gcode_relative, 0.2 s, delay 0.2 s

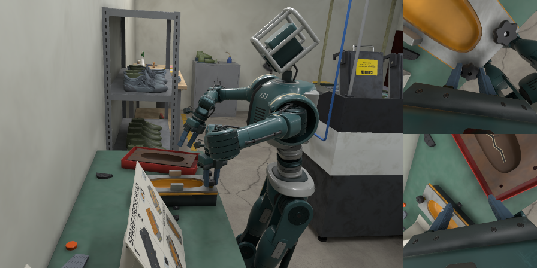R 417 -113 165, 41 12 -90, -45 -84 -32, 80. L 303 121 97, 0 -1 -100, -84 -55 0, 36. Base. Camera 379 1345 697, -2 -95 -31, -100 0 6

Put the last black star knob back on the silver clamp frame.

T2 G91 G1 X0.0 Y-0.2 Z-0.5 A-0.3 B0.1 C0.2 S46.8
